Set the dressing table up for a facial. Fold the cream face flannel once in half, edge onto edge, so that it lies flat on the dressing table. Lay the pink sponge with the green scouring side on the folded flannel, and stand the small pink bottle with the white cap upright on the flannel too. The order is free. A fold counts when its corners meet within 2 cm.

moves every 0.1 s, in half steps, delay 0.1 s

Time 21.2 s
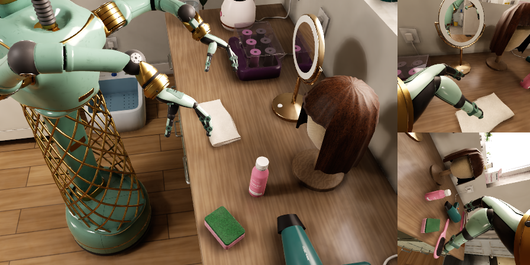C548 R494655391513586451598483496080t513490603i518589604m503590605e412608400 L517674479508568427404486477081t513509604i518415606m503413605e459653548

R510522477474474497500 L482466536483504490500
R510524477474474499500 L482464536485504490500
R513522475474474499500 L482464536485502490500
R512522477474474499500 L482466536483502490500
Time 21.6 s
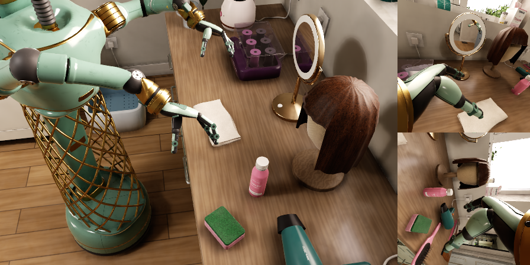C548 R498660385525574438597484520080t513490603i518589604m503590605e413610397 L514666488510558419402490481081t513509604i518415606m503413605e448661551

R510524477474474499500 L482466536483502492500
R511524475474474499500 L482466536485502492500
R511522475474476499500 L482466536485504490500
R510522477474476499500 L482466536485504490500
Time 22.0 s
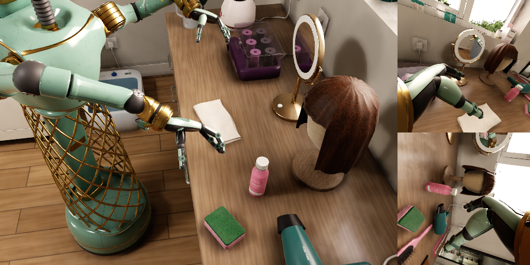C548 R502665380538561431590490542080t513490603i518589604m503590605e414615394 L511658496512546412402495483081t513509604i518415606m503413605e440667551

R510522477476476500500 L484468535485502492500
R508518479480480500500 L487474529487502493500
R506514484484484498500 L488478521491502493500
R501508492 L493488511
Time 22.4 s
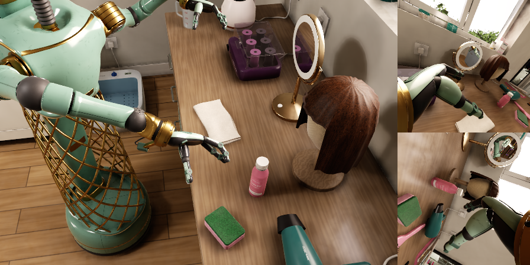C548 R505669375550549429582499557080t513490603i518589604m503590605e415622390 L508651503513536408401499486081t513509604i518415606m503413605e437670549

R496502498498498500500 L496496504498500500500
hold
hold
hold
hold
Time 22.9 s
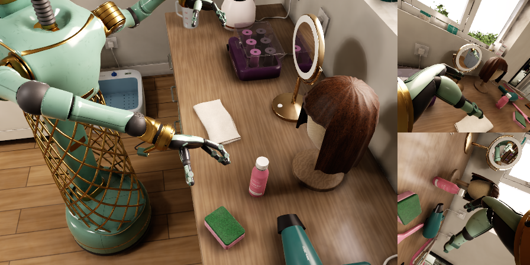C548 R506669374552547429581500559080t513490603i518589604m503590605e415624388 L508650504513534407401499486081t513509604i518415606m503413605e436671549

R496498500
R494498499 L498500498
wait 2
L496498500
hold
R496504502 L496502500
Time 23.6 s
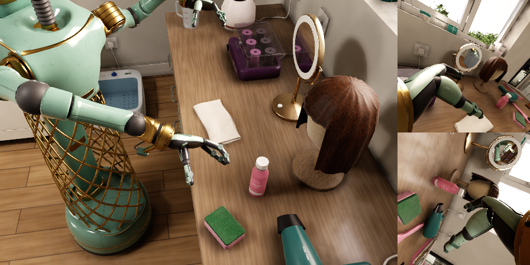C548 R505669374552547429581500559080t513490603i518589604m503590605e414624388 L508650504513534407401499486081t513509604i518415606m503413605e436671549

R496514502e502518500 L496512500e502512500
R496526500e502532500 L496526500e504526500
R496538498e504542502 L498538500e502536500
R496548500e504548500 L498548500e500542498
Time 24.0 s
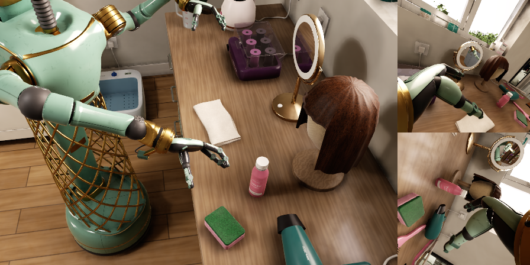C548 R505674374552547429581500559080t513490603i518589604m503590605e414627388 L508654504513534407401499486081t513509604i518415606m503413605e436674549

R496544500e504546500 L496544500e500540500
R496542500e504544502 L496540500e502538500
R496536500e504540504 L496536500e504536500
R496536502e504538504 L496536500e504536500
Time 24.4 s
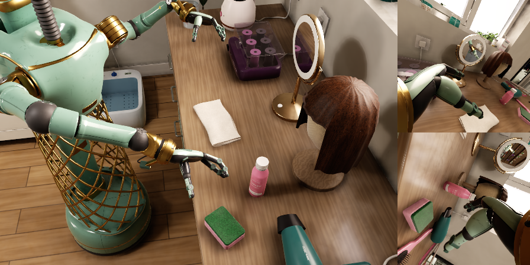C548 R505684374552547429581500559080t513490603i518589604m503590605e414637387 L508665504513534407401499486081t513509604i518415606m503413605e435683549

R496538502e504540504 L496538500e504536500
R496540500e504542502 L498540500e504538500
R496538500e504540502 L498538500e504538500
R496536500e504540504 L496534500e504536500
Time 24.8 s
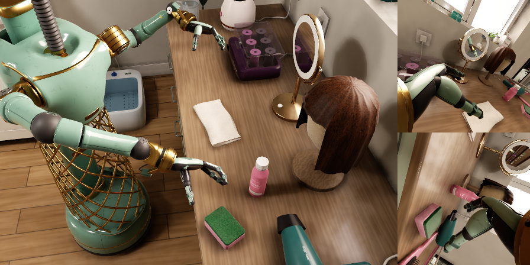C548 R505692374552547429581500559080t513490603i518589604m503590605e415646388 L508673504513534407401499486081t513509604i518415606m503413605e435692549

R496538500e504540504 L496536500e504536500
R496536500e504540504 L498536500e504536500
R496528500e503534506 L498528500e508532503
R496514500e503520506 L496514500e510520503
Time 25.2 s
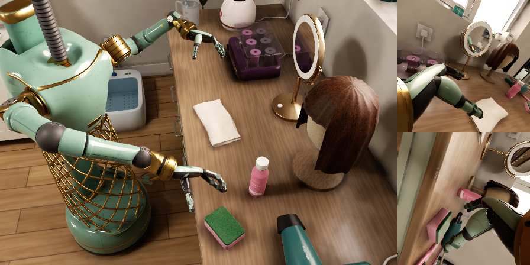C548 R505701374552547429581500559080t513490603i518589604m503590605e414654388 L508681504513534407401499486081t513509604i518415606m503413605e436701549

Re504508504
hold
hold
hold
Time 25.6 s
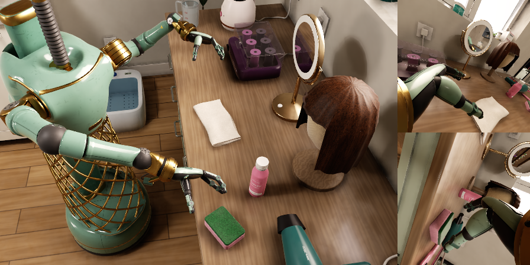C548 R505701374552547429581500559080t513490603i518589604m503590605e414656388 L508682504513534407401499486081t513509604i518415606m503413605e436703549

R500504498
R507516489
R514528477
R521536472
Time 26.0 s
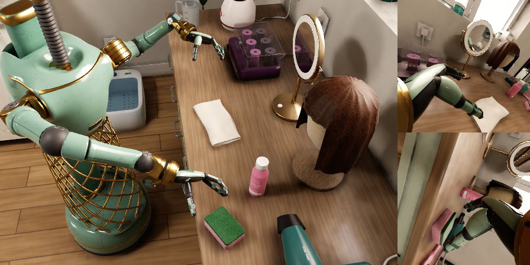C548 R507704372552547429581500559080t513490603i518589604m503590605e415658388 L508682504513534407401499486081t513509604i518415606m503413605e436703549

R521538472
R516532478
R510522483
hold
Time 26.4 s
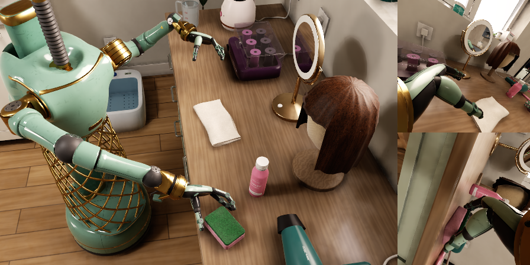C548 R512711367552547429581500559080t513490603i518589604m503590605e420668391 L508682504513534407401499486081t513509604i518415606m503413605e436703549

R496502500
R496500500498500498500
hold
hold
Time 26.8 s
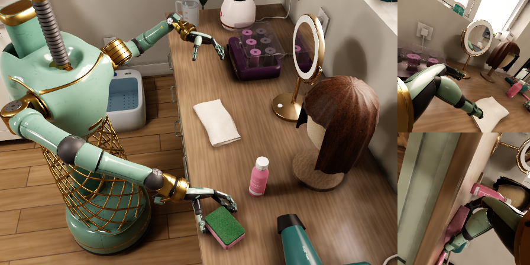C548 R512712366552547429581500559080t513490603i518589604m503590605e421670391 L508682504513534407401499486081t513509604i518415606m503413605e436704549

Rt500504501i500496501m500496500
R494500501t500512501i500488501m500488500
Rt500511501i500487501m500488500
Rt500512500i500489500m500488500
Rt500502500i500499500m500499500
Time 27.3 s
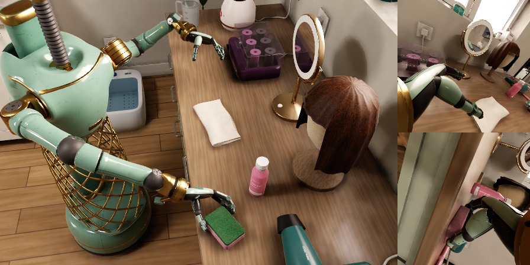C548 R512712366552546429581500559067t513499605i518578606m503580605e421670391 L508682504513534407401499486081t513509604i518415606m503413605e436704549

Rt500509500i500496500m500497500
Rt500514500i500491500m500495500
Rt500515500i500490500
Rt501513499i500491499m500494499
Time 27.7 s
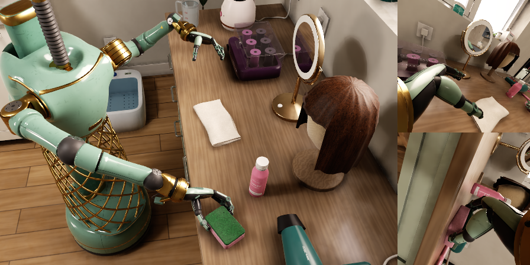C548 R512712366552546429581500559055t513506605i518574606m503575605e421670391 L508682504513534407401499486081t513509604i518415606m503413605e436704549

Rt501513498i500491499m500494499
Rt500509499
Rt500506499i500494500m500495500
Rt500503500i500496500
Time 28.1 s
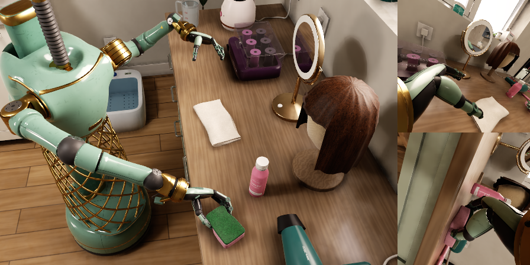C548 R512712366552546429581500559043t513514604i518568605m504570605e421670391 L508682504513534407401499486081t513509604i518415606m503413605e436704549

Rt500502500
Rt500502500i500498500
Rt500502500m500498500
hold
Rt500503500i500498500
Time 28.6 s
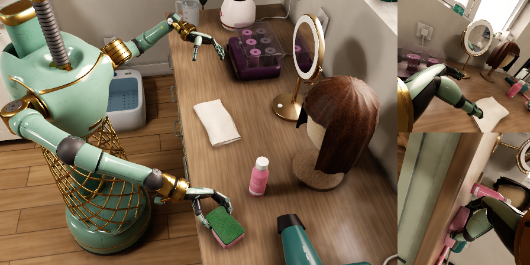C548 R512712366552546429581500559046t513510605i518568605m504569605e421670391 L508682504513534407401499486081t513509604i518415606m503413605e436704549

R494496501t500503500
R491482505
R489466509i500498500
R487454513
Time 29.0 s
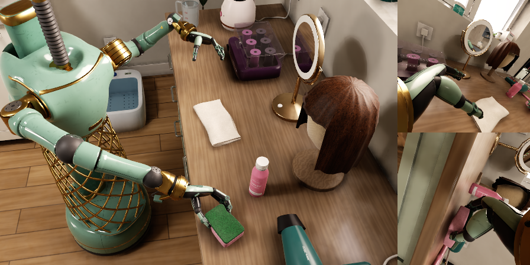C548 R512709367552546429581500559047t512509605i518568605m504569605e420669391 L508682504513534407401499486081t513509604i518415606m503413605e436704549

R485452512
R489470507
R494492501m500498500
Rt500504500
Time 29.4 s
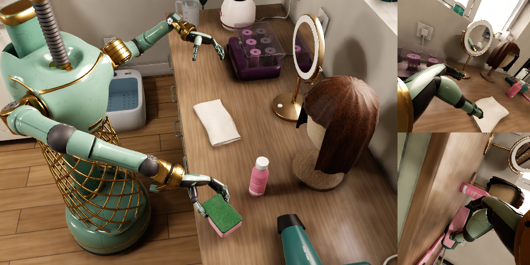C548 R510701369552546429581500559048t512508605i518569605m504569605e418659391 L508682504513534407401499486081t513509604i518415606m503413605e436704549

hold
hold
R490498519500492500500
R486496541500482500500t500504500
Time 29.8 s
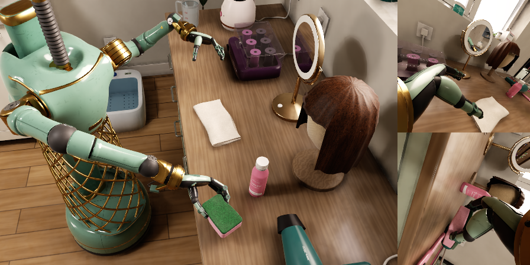C548 R510702369553546429580500560048t512508605i518569605m504569605e418659391 L508682504513534407401499486081t513509604i518415606m503413605e436704549

R482494554500476500500
R481494564500472500500
R480494574500468500500
R480492578502466500500
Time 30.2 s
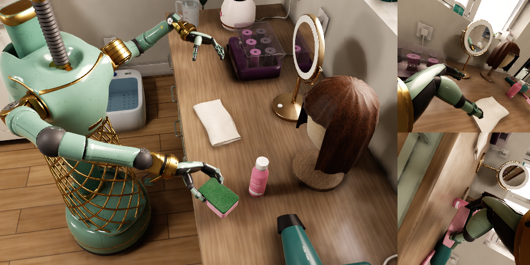C548 R507700383566546440567500574048t512508605i518569605m504569605e414657387 L508682504513534407401499486081t513509604i518415606m503413605e436704549

R480492580502464500500
R480492578500464500500
R482494579500464500500
R488494577500466500500
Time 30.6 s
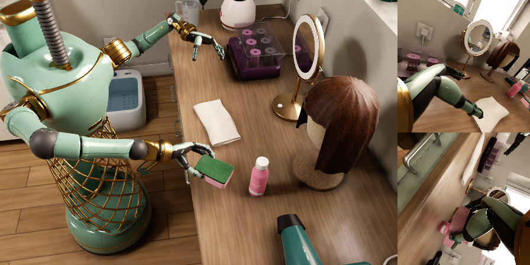C548 R504699402579547460545500589048t512508605i518569605m504569605e411656385 L508682504513534407401499486081t513509604i518415606m503413605e436704549

R498496576500466500500
R508498577502464500500
R512500578502464500500
R512498576500466500500
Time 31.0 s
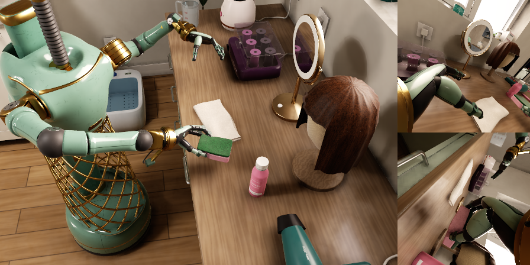C548 R505698420587547483520500598048t512508605i518569605m504569605e414658387 L508682504513534407401499486081t513509604i518415606m503413605e436703549

R512498576500466498500e538516542
R512500576500466498500e541522548
R515506572500466500500e540532556
R516516564500470500500e538542560
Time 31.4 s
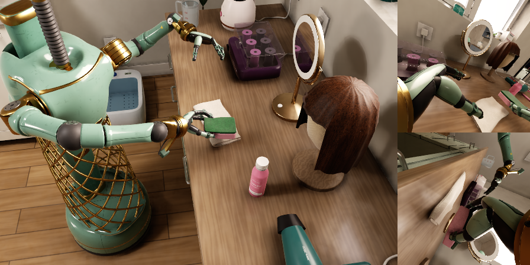C548 R509698438588547506493500600048t512508605i518569605m504569605e422662395 L508682504513534407401499486081t513509604i518415606m503413605e436703549

R511532545502480498500e531546551
R506546523502490500500e522548538
R501542508500496500500
R498530502
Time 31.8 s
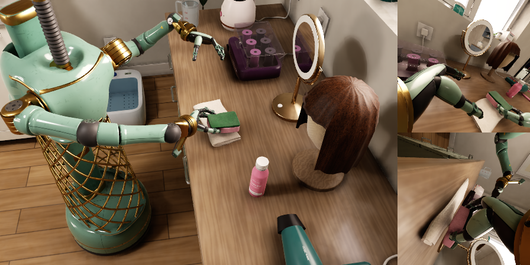C548 R513706447586547518480499598048t512508605i518569605m504569605e428671406 L508682504513534407401499486081t513509604i518415606m503413605e436703549

R496516500
hold
hold
R496498500
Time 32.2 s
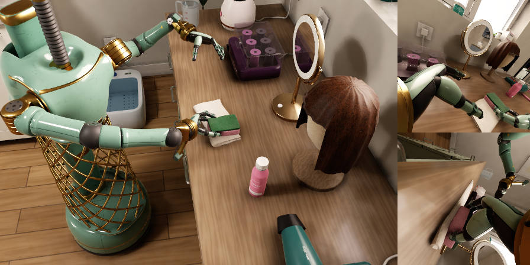C548 R513709447586547518480500598048t512508605i518569605m504569605e429674407 L508682504513534407401499486081t513509604i518415606m503413605e436703549

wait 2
Rt500504500i500498500m500499500
Rt500499501i500503501m500503501
Rt500490501i500512501m500512501
Rt500485499i500514500m500517500
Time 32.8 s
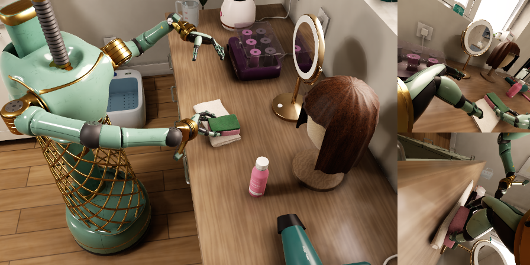C548 R513709447586547518480500598051t512507605i518570606m504570606e429674407 L508682504513534407401499486081t513509604i518415606m503413605e436703549

Rt501487498i500514498m500515499
Ri500507498m500508498
Rt500497499m500502499
hold
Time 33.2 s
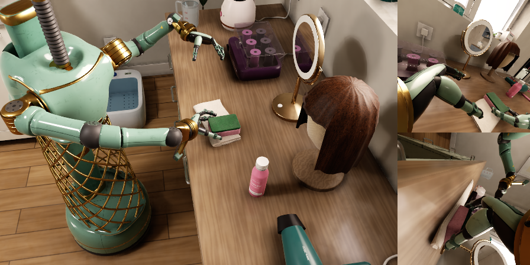C548 R513709447586547518480500598080t513492604i518587605m503588606e429674407 L508682504513534407401499486081t513509604i518415606m503413605e436703549

hold
hold
R494498499
R496496500
R496496500
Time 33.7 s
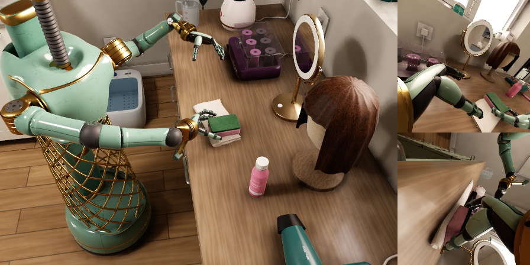C548 R513709447586547518480500598080t513491604i518587605m503588605e429674407 L508682504513534407401499486081t513509604i518415606m503413605e436703549

R492494499
R486490499 L498498496
R480480496 L503492474
R470470495 L509488449500498500500
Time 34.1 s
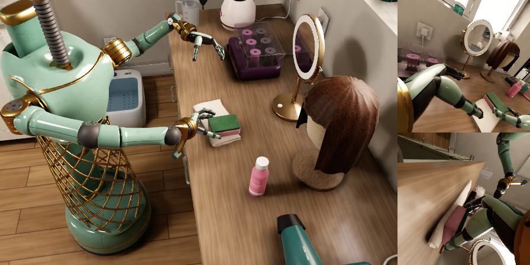C548 R512707446586547518480500598080t513491604i518587605m503588605e428673406 L508682503513534407401499486081t513509604i518415606m503413605e436703549

R457462492 L516482427500496500500
R445454486 L517478413500496498500
R436458475500504500500 L518478405500496498500
R434468461500508500500 L520476402498496500500
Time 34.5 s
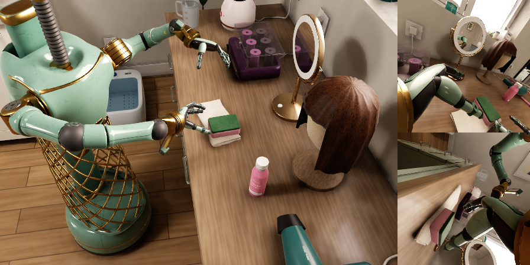C548 R502698444587547517481500598080t513491604i518587605m503588605e422663396 L512678486515535408401500483081t513509604i518415606m503413605e445697550

R435480445500510502500 L522476400498496500500
R441488432500514504500 L522482400500494500500
R445492424500518504500 L524488400
R448496422499518506500 L524494402498494498500
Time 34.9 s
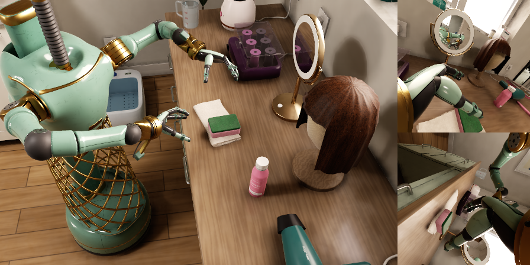C548 R489694430587548508491500600080t513491604i518587605m503588605e409655383 L518674463518535408402499480081t513509604i518415606m503413605e462682547

R448496420499518506500 L526502402498494498500
R448496420500520504500 L528510402500494500500
R451496427500518504500 L528518404
R457498433500516504500 L528526404498496498500
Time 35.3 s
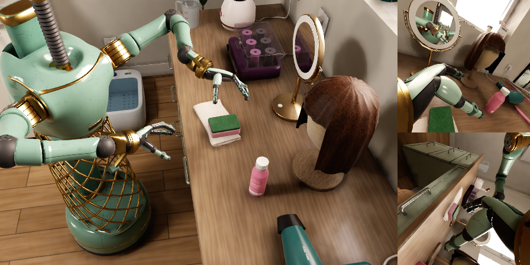C548 R477693413586551495505500600080t513491604i518587605m503588605e393652376 L524676441521535409403500477081t513509604i518415606m503413605e476663531

R465498446500514504500 L530534407498494498500e539492397
R474498459500510504500 L529538411e531508395
R484498478500506502500 L526538418500496500500e522518400
L523536428500496500500e513522409
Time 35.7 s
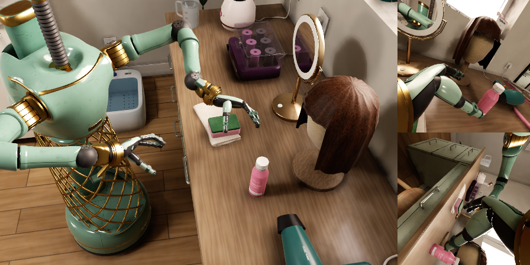C548 R470692402584553488514500599080t513491604i518587605m503588605e382650374 L531684420524535409403500475081t513509604i518415606m503413605e485659509

R498500500 L518530444498496500500
L512520461
L506510483
L500502498500498500500
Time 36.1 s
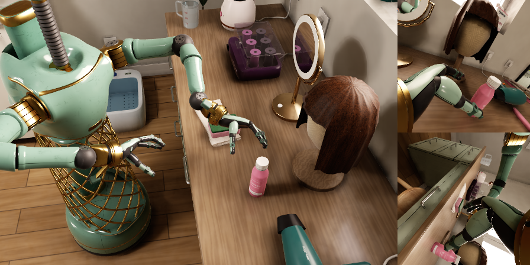C548 R470693401584553487515500599080t513491604i518587605m503588605e381650374 L535690408525534409404500473081t513509604i518415606m503413605e486663494

hold
hold
hold
hold
R500500502 L500500502
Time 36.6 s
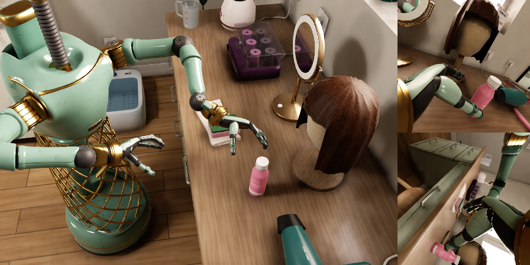C548 R470692401584553487515500599080t513491604i518587605m503588605e381650374 L535690408526534410404500472081t513509604i518415606m503413605e486664493

L500500504
L500500504
hold
hold
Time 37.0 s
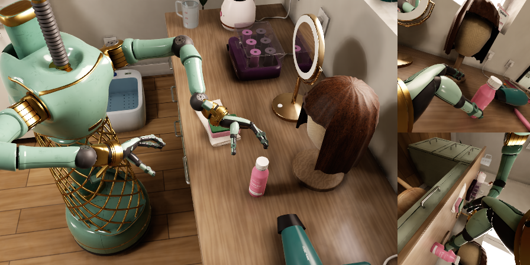C548 R471693402584553487515500599080t513491604i518587605m503588605e381650374 L535690409526534410404500472081t513509604i518415606m503413605e486664493

hold
L504508476t500489501i500506500m500508500
L511518453500500498500t500486501i500510500m500512500
R498502500 L514522445t500487500m500512500
L513522447t500490499i500509499m500512500
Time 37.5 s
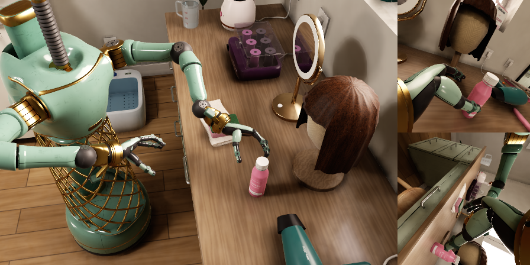C548 R471693402584553487515500599080t513491604i518587605m503588605e381650374 L537692402526534410404500472063t513498605i518423606m503422605e485666487

L508518457t500489500i500510500m500512500
L505512468t500488500i500511500m500512500
L504506480t500495500i500511500m500507500
L501504490t500497500i500505500m500505500
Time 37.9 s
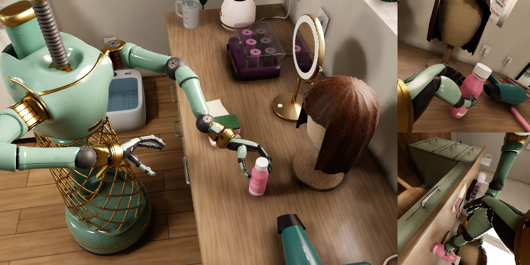C548 R470693401584553487515500599080t513491604i518587605m503588605e381650374 L540696392526534410404500472038t513486605i518434606m503435605e482671474

L498504498t500497499i500501499m500501499
Lt500489498i500504499m500502499
Lt500483497i500508499m500504499
Li499510499
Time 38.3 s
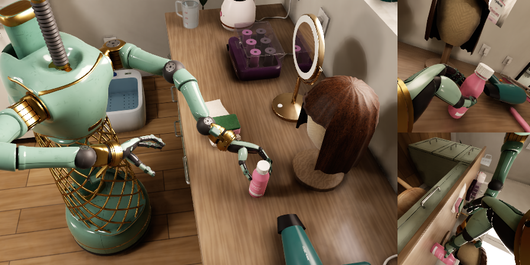C548 R470693402584553487515500599080t513491604i518587605m503588605e381650374 L540696391526534410404501472037t514485604i518435605m503436605e480672471

Lt500484497i499512498m500507499
hold
Lt499484497
hold
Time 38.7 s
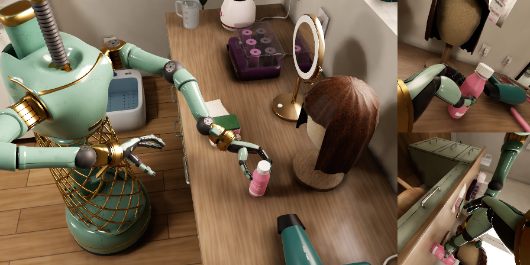C548 R470693402584553487515500599080t513491604i518587605m503588605e381650374 L540696391526534410404501472035t514484604i518436605m503436605e480672471

hold
L496500504
L493486507
L493470511
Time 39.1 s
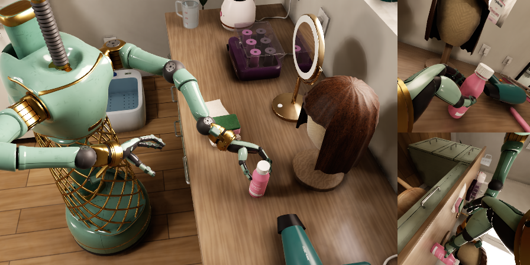C548 R470693401584553487515500599080t513491604i518587605m503588605e381650374 L540696391526534410404501472036t513484604i517436605m503437605e480672471

L492454515
L488450519
L490468515
hold
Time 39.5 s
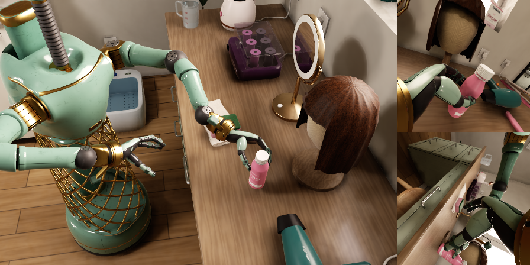C548 R470693401584553487515500599080t513491604i518587605m503588605e381650374 L539687393526534410404501472036t511485604i517436605m503436606e482665476

hold
L498500502
L495496506
L491490525498502500500t503483496i500510498m501507498
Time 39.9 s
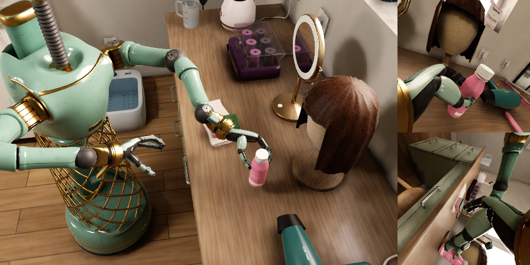C548 R471693401584553488515500599080t513491604i518587605m503588605e381650374 L539687393526534410404500472036t511485604i517436605m503436606e482665476

L485482545498506500500
L480476562498508500500
L476472574498510502500
L474472582498512502500
